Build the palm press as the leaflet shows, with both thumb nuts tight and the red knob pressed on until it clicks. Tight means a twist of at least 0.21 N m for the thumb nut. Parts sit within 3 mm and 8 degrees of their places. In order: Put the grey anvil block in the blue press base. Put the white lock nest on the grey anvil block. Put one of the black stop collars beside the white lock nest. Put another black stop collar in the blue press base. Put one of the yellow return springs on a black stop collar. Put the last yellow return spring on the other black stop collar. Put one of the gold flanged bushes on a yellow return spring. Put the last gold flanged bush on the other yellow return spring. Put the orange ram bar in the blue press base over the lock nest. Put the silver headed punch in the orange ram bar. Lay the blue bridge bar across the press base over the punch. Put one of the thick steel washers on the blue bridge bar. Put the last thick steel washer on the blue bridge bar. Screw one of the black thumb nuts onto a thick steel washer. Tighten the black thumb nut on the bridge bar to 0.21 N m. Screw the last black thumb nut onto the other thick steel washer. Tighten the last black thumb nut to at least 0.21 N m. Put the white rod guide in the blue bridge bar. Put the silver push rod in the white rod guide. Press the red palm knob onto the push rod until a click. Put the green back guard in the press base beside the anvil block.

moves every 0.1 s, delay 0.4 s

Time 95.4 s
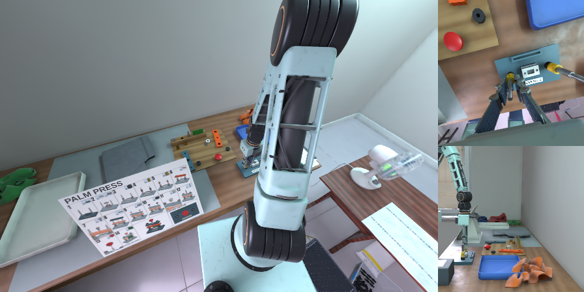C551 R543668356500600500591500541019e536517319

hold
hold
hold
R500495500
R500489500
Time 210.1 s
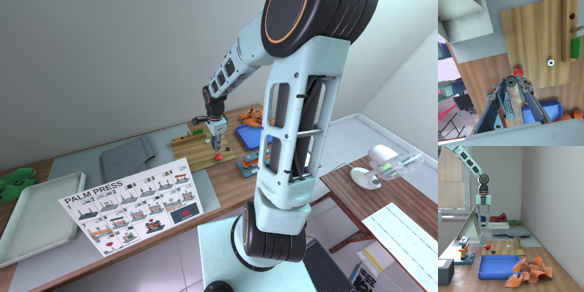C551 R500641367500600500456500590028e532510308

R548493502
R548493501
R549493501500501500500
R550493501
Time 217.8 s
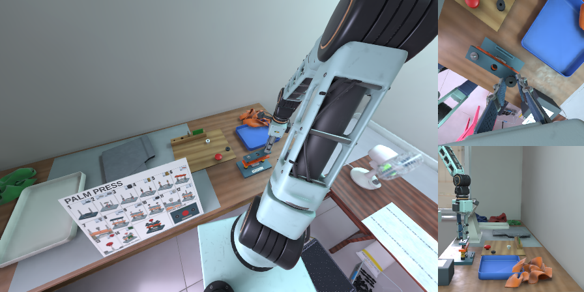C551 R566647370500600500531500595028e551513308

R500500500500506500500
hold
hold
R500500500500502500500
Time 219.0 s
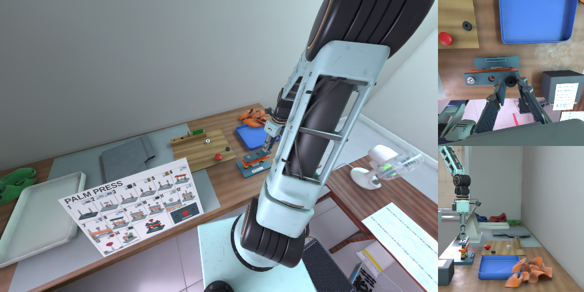C551 R568647368500600500584500554028e546513310

R500500500500538500500
R500500500500538500500
R500500500500538500500
R500500500500539500500
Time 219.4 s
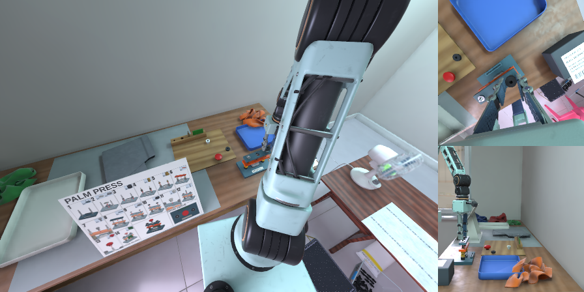C551 R568647367500600500600500499028e542513311

R500500501500538500500
R500500501500539500500
R500500500500538500500
R499500500500538500500
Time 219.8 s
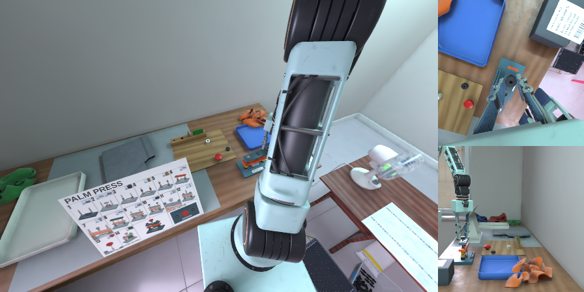C551 R567647366500600500583500444028e538513313

R499501500500538500500
R500501500500538500500
R500500500500538500500
R500500500500538500500
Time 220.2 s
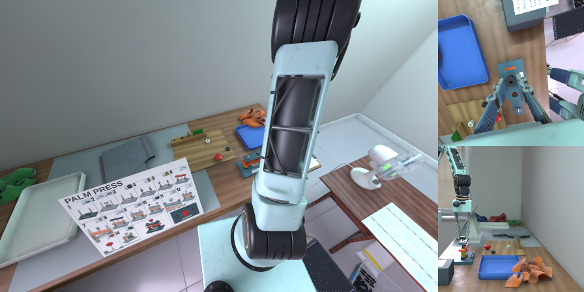C551 R566647365500600500545500411028e533514314

R500500500500539500500
R500500500500538500500
R500500500500538500500
R500500500500538500500
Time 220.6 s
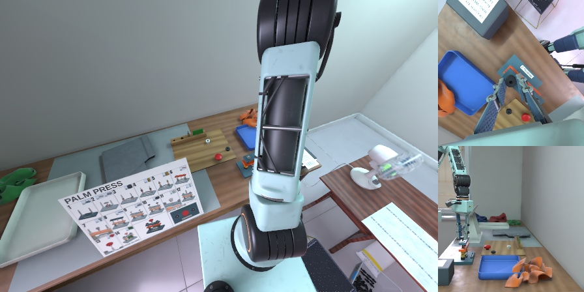C551 R564647365499600500482500402028e529515316

R500500500500539500500
R500500500500538500500
R500500500500538499500
R500501500499539499500
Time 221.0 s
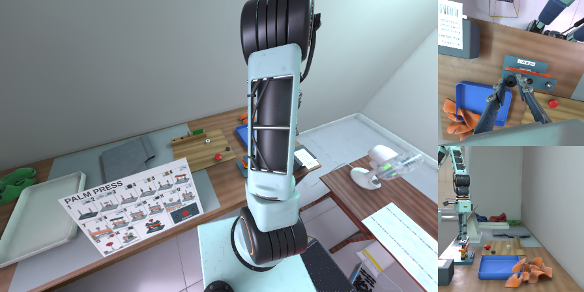C551 R563647366499600500431500428028e524517318

R500500500500538500500
R501500500500536500500
R500500500500524500500
R500501500500509500500
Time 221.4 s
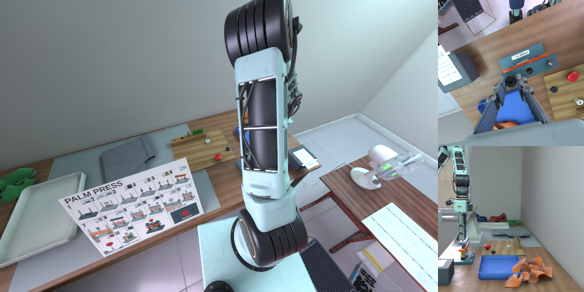C551 R563647367500600501404500470028e518519320

R500500500
hold
R500500500500500500515
hold
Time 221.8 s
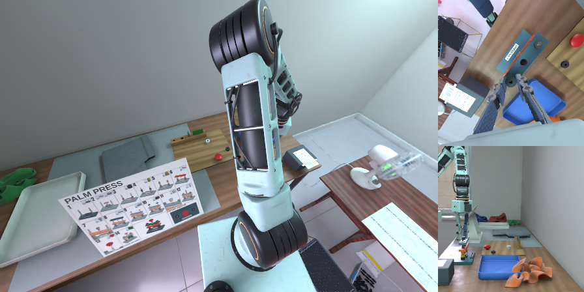C551 R563647369500600500404500527028e513522322

hold
hold
hold
hold
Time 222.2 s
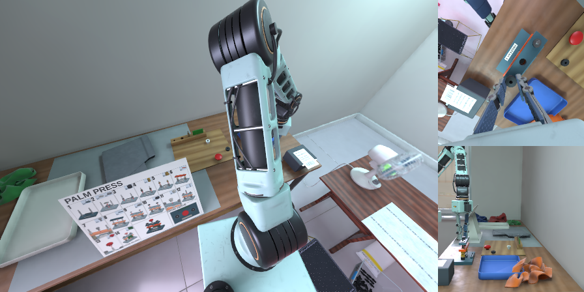C551 R563647369500600501404500528028e513522322

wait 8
R500500500500494500500
R500500500500482500500
R500500500500473500500
R500500500500470500500
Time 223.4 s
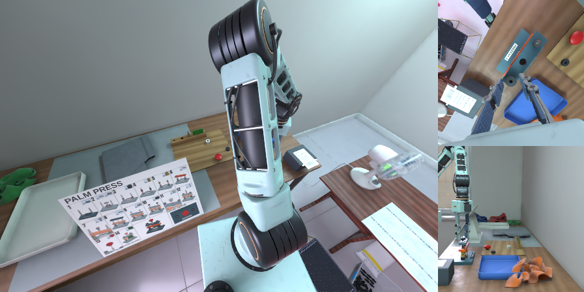C551 R563647369500600500404500528043e513522322

R500500500500469500500
R500500500500469500500
R500500499500469500500
R501500500500470500500
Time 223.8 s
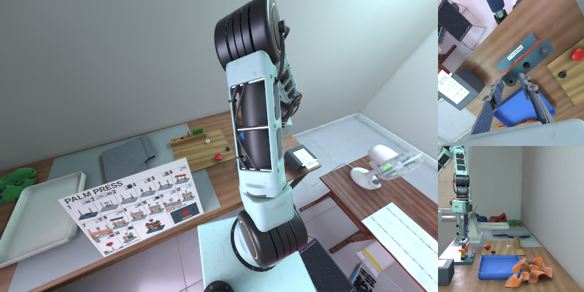C551 R563647368500600500400500499043e516521321

R500500500500470500500
R500500500500470500500
R500500500500470500500
R500500500500470500500
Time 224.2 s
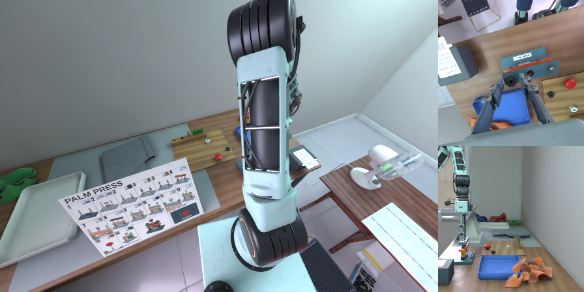C551 R563647367500600500409500459043e520518319

R500500500500470500500
R500500500500469500500
R500499500500469500500
R500499500500470500500
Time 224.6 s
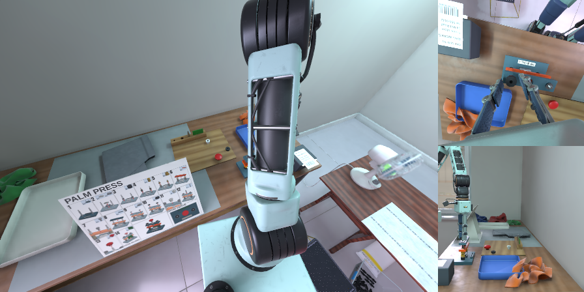C551 R563647366500600500437500423043e525517318

R500500500500469501500
R500500500500470501500
R500500500500470500500
R500500500500470500500
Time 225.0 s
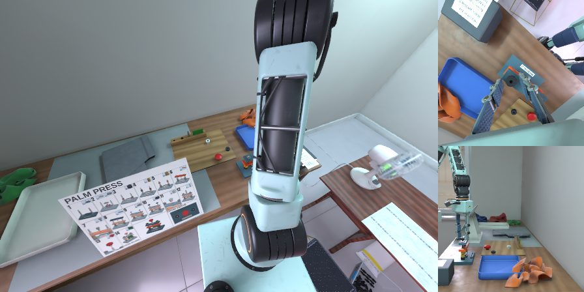C551 R565647365500600500484500401043e529515316

R500500500500470500500
R500500500500470500500
R500500499500470500500
R500500499500469500500
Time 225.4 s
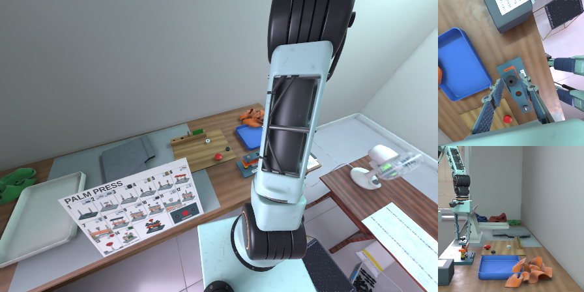C551 R565647365499600500525500403043e533514315

R500500500500469500500
R500500501500470500500
R500500501500470500500
R500500500500475500500
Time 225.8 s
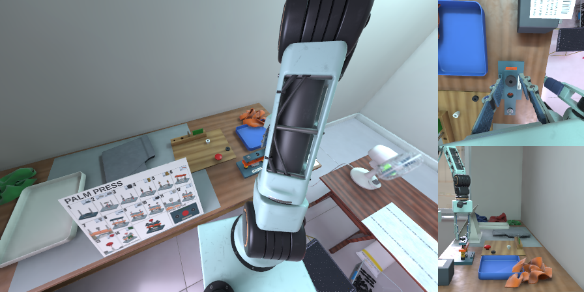C551 R567647365499600500570500428043e536514313

R500500500500488500500
R499500500500497500500
hold
R500500500
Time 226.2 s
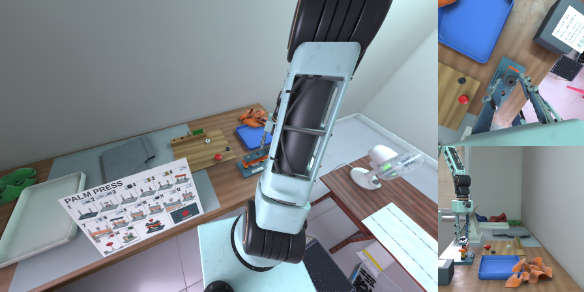C551 R567647366500600500592500462043e540513312

hold
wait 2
R500500500500500500460
R500500500500500500460
R500500500500500500460
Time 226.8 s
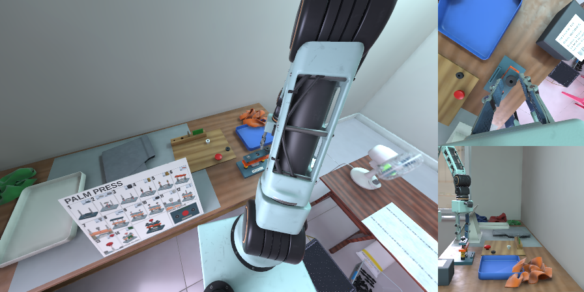C551 R567647366500600500596500472043e540513312

hold
hold
hold
hold
hold
